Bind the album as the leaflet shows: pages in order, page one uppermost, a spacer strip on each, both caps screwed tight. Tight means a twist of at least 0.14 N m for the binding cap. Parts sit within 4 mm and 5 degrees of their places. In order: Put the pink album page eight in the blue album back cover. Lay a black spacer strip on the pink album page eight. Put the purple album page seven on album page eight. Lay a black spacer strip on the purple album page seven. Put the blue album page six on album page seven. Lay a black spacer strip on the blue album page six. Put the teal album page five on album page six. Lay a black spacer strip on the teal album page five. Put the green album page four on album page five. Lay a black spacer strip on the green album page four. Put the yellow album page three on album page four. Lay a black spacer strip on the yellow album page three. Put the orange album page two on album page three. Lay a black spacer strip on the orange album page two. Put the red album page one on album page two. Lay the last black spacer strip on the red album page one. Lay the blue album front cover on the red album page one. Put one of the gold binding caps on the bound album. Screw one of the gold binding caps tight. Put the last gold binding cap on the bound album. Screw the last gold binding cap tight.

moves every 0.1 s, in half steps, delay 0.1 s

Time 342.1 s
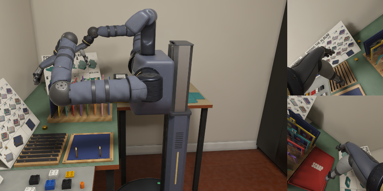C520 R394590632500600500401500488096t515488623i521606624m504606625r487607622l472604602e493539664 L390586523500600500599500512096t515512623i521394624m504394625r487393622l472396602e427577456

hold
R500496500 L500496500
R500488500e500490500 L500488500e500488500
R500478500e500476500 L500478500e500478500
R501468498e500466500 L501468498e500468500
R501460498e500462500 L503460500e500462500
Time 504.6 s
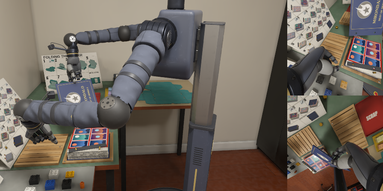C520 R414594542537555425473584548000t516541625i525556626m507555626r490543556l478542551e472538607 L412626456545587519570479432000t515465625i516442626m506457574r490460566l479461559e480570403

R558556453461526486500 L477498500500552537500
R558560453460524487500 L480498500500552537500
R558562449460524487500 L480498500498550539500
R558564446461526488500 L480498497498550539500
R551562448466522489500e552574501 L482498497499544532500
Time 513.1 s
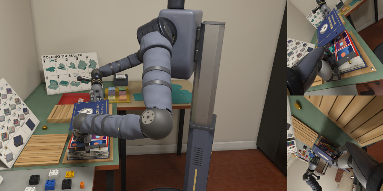C520 R433621549512495401501600495000t517542625i525557627m506556627r490543556l478542551e500573622 L441644473497599512531513406018t517477606i517431608m506457574r490460566l479461559e510577402

L502512501i500501500
Lt501500500
Rt501516493i499494498m499490495 Li500499500
Li500499500
Lt501496501i501504500
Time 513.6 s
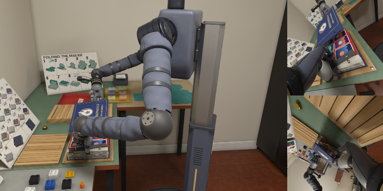C520 R433621549512495401501600495000t517545624i524556626m506556628r490544555l478542551e500573622 L441647474496599512531513406016t517475606i517432608m506457574r490460566l479461559e510578403

hold
Lt500496500i500505500
Rt500513495i497491496m500489494 Lt500497500i500505500
L500500500i500505500
L500490500i500505500
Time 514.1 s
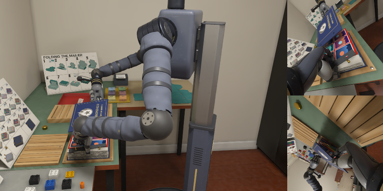C520 R433621549512495401501600495000t517545624i524555626m506555627r490543555l478542551e500573622 L441647474496599512531513406009t517471606i518437608m506457574r490460566l479461559e510578403

Ri499493498 L500480497t500500499i500501499
L500474500t501497498i501502498m500500497r500500497l500500498
L502472501
L501468498500502500500t501496499i501505499m500500497r500500497l501500497
Rm498491495 L501464496498506499500t499497499i500506498m500500497r500500497
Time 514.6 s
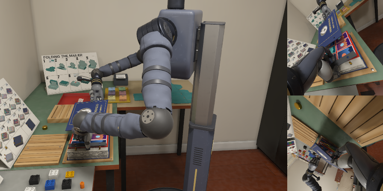C520 R433621548512495401501600495000t517542625i524555626m508554626r490544555l478542551e500573622 L441641473496599512531513406008t518470606i518438608m506457572r490460564l479461558e510576401

L502472491494516498500m500500497r500500497l501499497
L502482487490524500500t499497498m500500497r500500497
Ri498493497m499492497 L502496491491524498500m500500497l500499498
L500506497494518498500
L500512500m500499498r500499498l500499499
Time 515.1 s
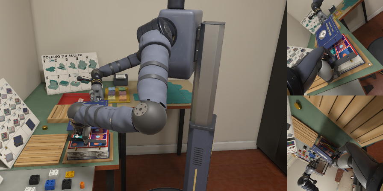C520 R433621548512495401501600495000t517540625i524555626m507554626r490544555l478542551e500573622 L442636471499600507516507401008t518470607i518438609m506457567r490460560l479460554e504570397

L500512500
L503510500
Rt500519493m499492496 L502508501m500499499r499499499l500499499
L500506500
hold
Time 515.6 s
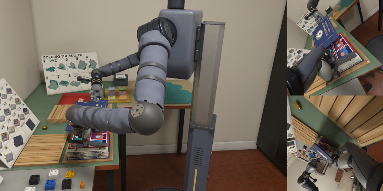C520 R433621549512495401501600495000t517540625i524556626m507554627r490544555l478542551e500573622 L442639471499600506512506401009t518470607i518438609m506456565r490459558l479459553e503572398

hold
L500500500
hold
hold
R502500504493498502500 L499500502498500499500
R502502511489498504500 L499500502498502496500
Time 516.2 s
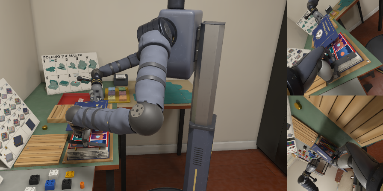C520 R433621549512495401501600495000t517540625i524556626m507554627r490544555l478542551e500573622 L442639471499600506512506401009t518470607i518438609m506455564r490459557l478458552e503572398

R501504516488498503500 L500500500499502494500
R501504518485496504500t499519492i499493498m499493497 L500502500499500494500
R501502518482496504500 L500502500499500494500
R502502517482496504500
R501502516485496504500 L501500498500502497500
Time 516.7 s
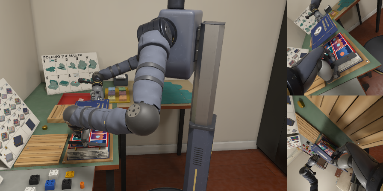C520 R433622553515482403498598481000t517540625i524556626m506554627r490544555l478542551e501576620 L442639471504600504512504401009t518470607i518438609m506455564r490459557l478458552e500572399

R501504518485496504500 L501502498499502494500
R501502518482496504500 L500502500499500494500
R502502517482496504500 L499500502499500494500
R502502517484496505500 L499500502499500494500
R502502517485496504500 L500500500499500494500
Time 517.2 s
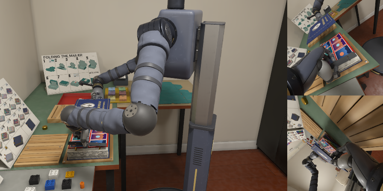C520 R434622558520468407495594466000t517540625i524556626m506554627r490544555l478542551e499578614 L442640471509600504511503401009t518470607i518438609m506455564r490459557l478458552e499573399

R502502517485496504500
R501500516485498504500 L500502500499502494500
R502500511488498503500 L499502502499502494500
R500500507492498501500 L499500502499500494500
L502500501
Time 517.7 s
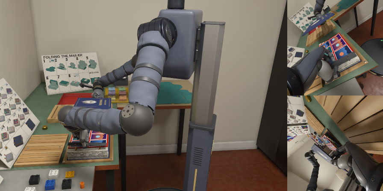C520 R434622563524458412493589455000t517540625i524556626m506554627r490544555l478542551e493579607 L442640471514599503510502401009t518470607i518438609m506455564r490459557l478458552e496574400

L502500501500502497500
L500500500499502494500
L499502502499500494500
L500502500499500494500
hold
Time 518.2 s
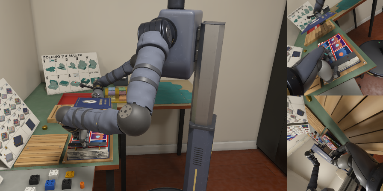C520 R434622563524457413493589454000t517540625i524556626m506554627r490544555l478542551e492578605 L442640471518598502510500400009t518470607i518438609m506455564r490459557l478458552e494574401

L498500499
L500500500
hold
hold
L500508500
L500514500501500498500
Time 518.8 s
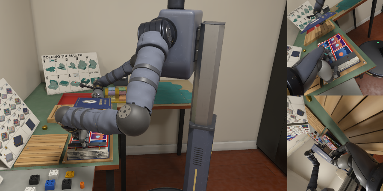C520 R434622563524457413493589454000t517540625i524556626m506554627r490544555l478542551e492578605 L442640471519598502510500400009t518470607i518438609m506455564r490459557l478458552e494575402

L500512500
L501508498
Rt499520492i499494498m499494497 L501506498
L501504498
L502504501
